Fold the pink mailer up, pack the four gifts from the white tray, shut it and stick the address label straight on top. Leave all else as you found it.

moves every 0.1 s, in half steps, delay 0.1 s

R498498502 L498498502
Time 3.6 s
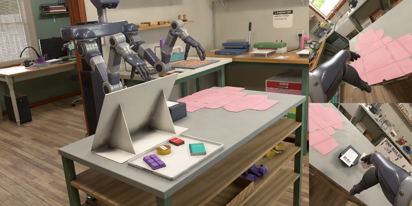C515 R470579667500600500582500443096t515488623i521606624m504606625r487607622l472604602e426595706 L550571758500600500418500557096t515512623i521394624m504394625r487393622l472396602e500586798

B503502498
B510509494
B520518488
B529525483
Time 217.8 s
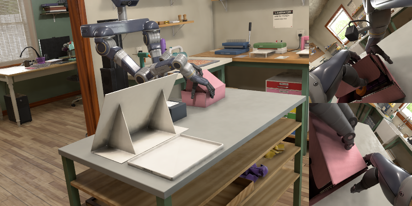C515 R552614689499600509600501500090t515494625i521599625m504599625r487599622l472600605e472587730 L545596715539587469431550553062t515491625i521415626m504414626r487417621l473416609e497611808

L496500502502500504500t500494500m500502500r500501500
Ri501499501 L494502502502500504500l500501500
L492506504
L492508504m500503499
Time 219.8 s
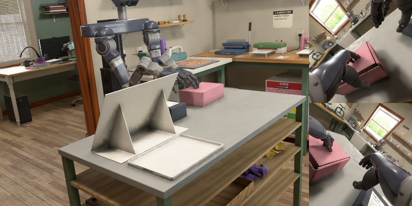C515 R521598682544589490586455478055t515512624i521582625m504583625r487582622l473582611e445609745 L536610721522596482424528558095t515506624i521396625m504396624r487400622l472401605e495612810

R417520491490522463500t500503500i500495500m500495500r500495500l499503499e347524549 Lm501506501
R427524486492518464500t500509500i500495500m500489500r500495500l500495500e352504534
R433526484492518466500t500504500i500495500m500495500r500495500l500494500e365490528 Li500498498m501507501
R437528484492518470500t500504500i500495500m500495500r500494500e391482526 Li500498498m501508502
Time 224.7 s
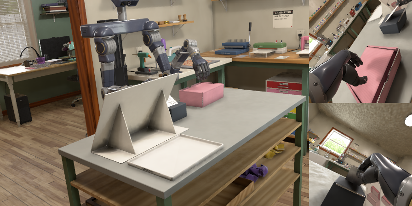C515 R496595662579542455531410471000t516543623i520554625m504553625r488553621l472551609e412615758 L556596728508599486480515597037t515482625i521430625m504429626r488428622l473423609e513604802

R519462519487500487500 L559496519508558504500t500490500i500505500m500506500r500511500l500511500
R553482553491500490500 L557500521508558502500t500489500i500506500m500506500r500506500l500511500
R575496578496498494500t500510496i500490495 L557504521510556501500t500495500m500506500r500506500l500506500
R577498586496498494500 L557504519510556501500t500495500i500506500m500506500r500504500l500506500
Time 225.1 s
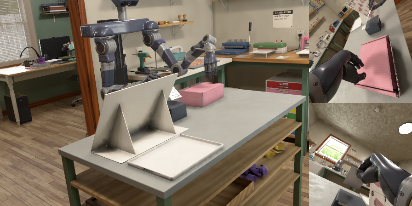C515 R504588669582532453524405478000t516543623i520554625m504553625r488553621l472551609e411615757 L570595732500600492525508597017t515470625i521438626m504438626r488440622l473437610e529593799

R564500574496498496500 L545504515508546502500t500495500i500505500
R537502546 L521502509504522500500t500494500
R515500525 Lt500494498i500504499m500503499
R509498518498498498500 L496498500t500498500i500501500m500501500
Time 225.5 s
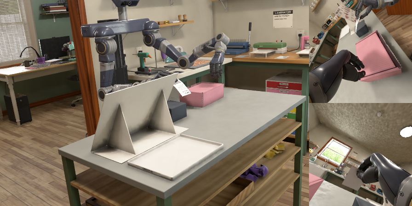C515 R516588683583529453522405480000t516543623i521553625m504554625r488553621l472551609e408614757 L578596735498600497549504587004t515463625i521444626m504443626r488443622l473441610e540580797

R509498518 L498498500500500500500
R511498517 Li500499500m500499500
R513498517 L498500502
R511498517
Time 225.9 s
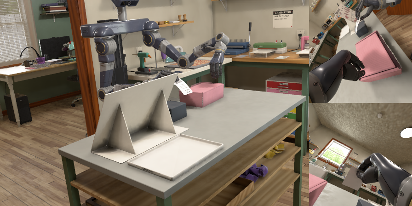C515 R519588686584528454522404481000t516543623i521553624m504554625r488553621l472551609e408614757 L578596734498600497549504587004t515463625i521444625m504444626r488443622l473441610e540580797

R509498518500500498500
R511498517e513500509
R511498515498500498500e515500513
R513498517e517500511
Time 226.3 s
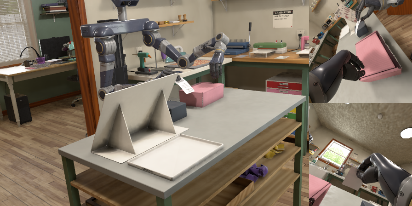C515 R521588689584528454521404481000t516543623i521553624m504554625r488553621l472551609e408614758 L577596735498600497549504587004t515463625i521444625m504443625r488443622l473441610e540580797

R515498519e515500511
R515498519e517500511
R515498519500498498500e517500509
R515498519e517500509
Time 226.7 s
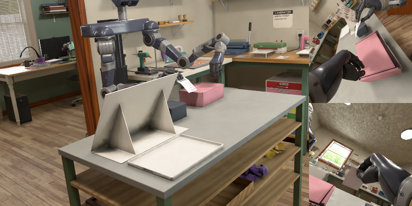C515 R525587693584527454521404482000t516543623i521553624m504554625r488553621l472551609e412614761 L577596735498600497549504587004t515463625i521444625m504443625r488443622l473441610e540580797

R515498519e515500509
R515498517498500498500e514500507
R515498519e515498509
R515498519t500509497m500495497e515498511
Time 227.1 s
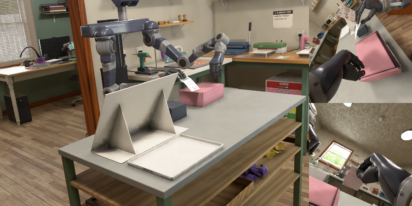C515 R529587697585525454519403483000t516543623i521553624m504554625r488553621l472551609e415614764 L577596735498600497549504587004t515463625i521444625m504443625r488443622l473441610e540580797

R513498519498498500500e517498513
R522500527498498498500e525494525
R547498553498498496500e553482557
R571494578498498496500e581464588
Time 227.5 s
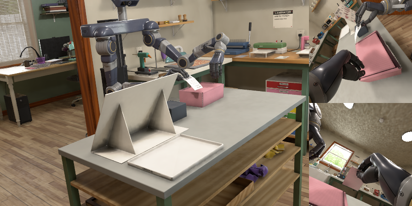C515 R535587702586524454519403484000t516542623i521553624m504553625r488553621l472551609e419613768 L577596735498600497549504587004t515463625i521444625m504443625r488443622l473441610e540580797

R581492590496498496500e592446597
R573494580496498496500e583440579
R539496544498498496500e546464539
Re514492507
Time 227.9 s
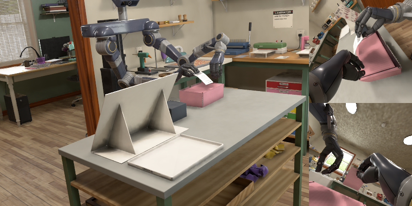C515 R551586720587521455516402487000t516542623i521553624m504553624r488553621l472551609e437602787 L578596735498600497549504587004t515463625i521444625m504443625r488443622l473441610e540580797

hold
L496498498
hold
hold
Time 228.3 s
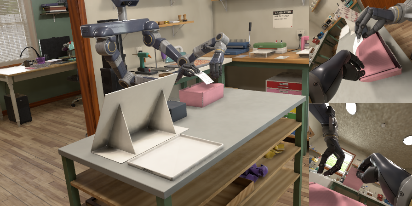C515 R551586720587520455516402487000t516542623i521553624m504553624r488553621l472551609e439601789 L577596734498600497549504587004t515463625i521444625m504443625r488443622l473441610e540580797

R496500500
hold
R496500498
R496500498
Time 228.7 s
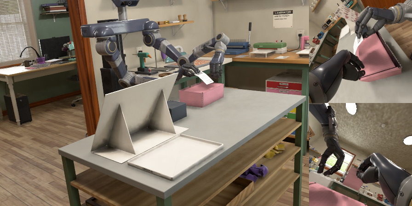C515 R551586720587520455516402487000t516542623i521553624m504553624r488553621l472551609e439601789 L578596735498600497549504587004t515463625i521444625m504443625r488443622l473441610e540580797

hold
hold
R496506502e504496504
R494518504e507490512
R492524504502498502500e509488514
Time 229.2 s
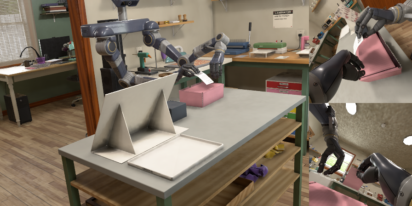C515 R551587720587520455516402487000t516542623i521553624m504553624r488553621l472551609e439601789 L578596735498600497549504587004t515463625i521444625m504443625r488443622l473441610e540580797

R494526502504498504500e511486513
R492526504506500508500e505484518
R489526511513500515500e495484524
R487526513519500523500e483492521
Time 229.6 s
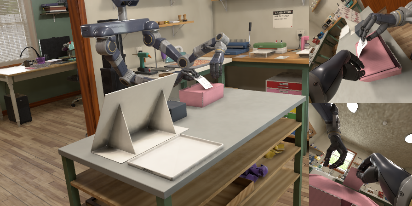C515 R550593721587524456519403484000t515542623i521553624m504553624r488553621l472551609e440598793 L578596735498600497549504587004t515463625i521444625m504443625r488443622l473441610e540580797

R486526509522500527500
R488524505522500527500
R490520503521500525500
R492514502515500515500
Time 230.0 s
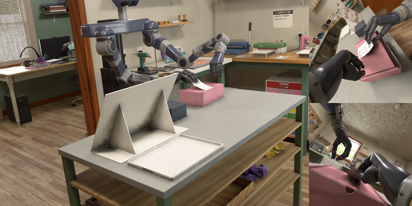C515 R547600723580547462537412470000t515542623i521553624m504553624r488553621l472551609e434599795 L578596735498600497549504587004t515463625i521444625m504443625r488443622l473441610e540580797

hold
hold
hold
hold
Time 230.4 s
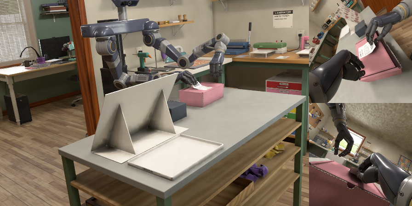C515 R547602724576555465543417464000t515542623i521553624m504553624r488553621l472551609e430603790 L578596735498600497549504587004t515463625i521444625m504443625r488443622l473441610e540580797

hold
R496496500
hold
hold
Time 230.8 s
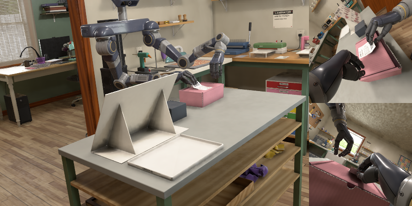C515 R547602724576555465543417464000t515542623i521553624m504553624r488553621l472551609e430603790 L578596735498600497549504587004t515463625i521444625m504443625r488443622l473441610e540580797

L474502467t500497500i500501500m500502500r500502500l500503500
L450506433t500494500i500505500m500505500r500506500l500506500
L444512425500502498500m500505500
L448518431t500497499i500502500m500501500
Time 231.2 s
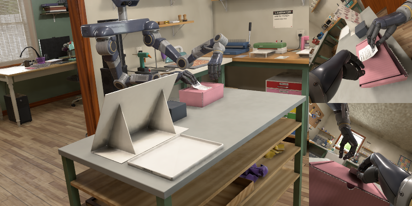C515 R547602724576555465543417464000t515542623i521553624m504553624r488553621l472551609e430603790 L573597727498600497549504587000t515461625i521445625m504445626r488445622l473444610e538580794

L455524444t501492497i500503498m500502499
R498500500 L462526458t501485494i499507497m500503498
L472526470t502479492i499511496m500505498
L483526479t502480492i499511496m500505498
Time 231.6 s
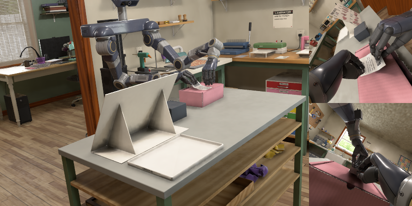C515 R547602724576555465543417464000t515542623i521553624m504553624r488553621l472551609e430603790 L563602714498600497550504587000t515456624i521447625m504448625r488449622l473447610e532582789

L489524491
L494520500
L496522502
hold
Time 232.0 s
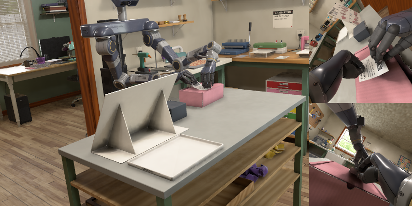C515 R546602724576554465543417464000t515542623i521553624m504553624r488553621l472551609e430603790 L561605712499600496550504587000t514454624i521448625m503449625r488449622l473447610e531583788

hold
L496522500
Rt500508498i500493498m500497499 L496520498
Rt500503499i500497499m500499499
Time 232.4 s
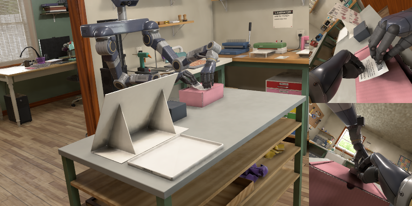C515 R546602724576554465543417464000t515542623i521553624m504553624r488553621l472551609e430603790 L561605712499600496550505587000t514454624i521448625m503449625r488449622l473447610e531582788

Rt500499500i500501500m500501500r500501500l500501500 Lt503483492
Rt500498500i500502500m500502500r500503500l500503500
Rt500497500i500504500m500504500r500504500l500504500
Rt500496500i500504500r500504500l500504500 Lt504482492
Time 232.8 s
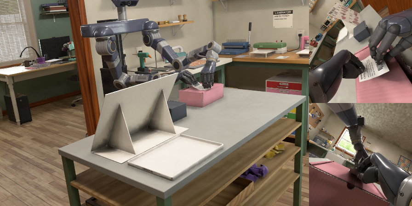C515 R546602724576554465543417464000t515540624i521554624m504554625r488554621l473552609e430603790 L561605711499600496550504587000t514455623i521448625m503450625r488449622l473447610e531582788

Rt501497500i500502500
Rt501498500
hold
R496498502
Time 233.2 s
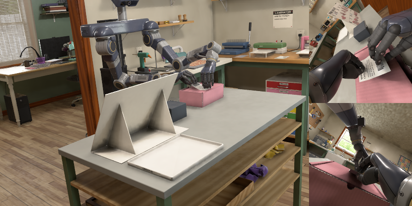C515 R547602724576554465543417464006t515537624i521557625m504558625r488558621l473555609e430603790 L561605711499600496550504587000t514455623i521448625m504450625r488449622l473447610e531582788

R492498504
R488498509500500500500t501500499
R483496515
R475494519500500500500t502501499
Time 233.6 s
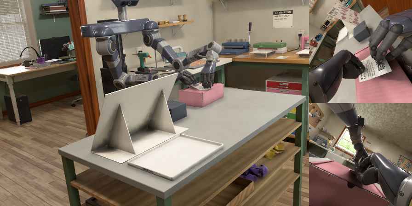C515 R546602724576555465543417464007t514536624i521557625m504558625r488558621l473556609e430602791 L561605711498600496550504587000t514454623i521448625m504450625r488449622l473447610e531582788

R473492524
R481492519t503502499 L498520504502500500500
hold
Rt503503499
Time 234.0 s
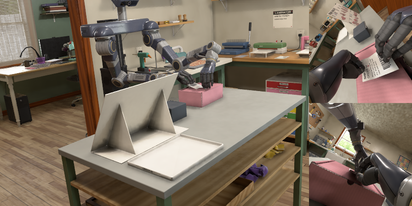C515 R542602727576555465543417464007t514535624i521557625m504558625r488558621l473556609e427600795 L560605711498600496550505586000t514454623i521448625m504450624r488449622l473447610e531582787

R496496506
L502522504
L504524506
Rt503502500 L508528508
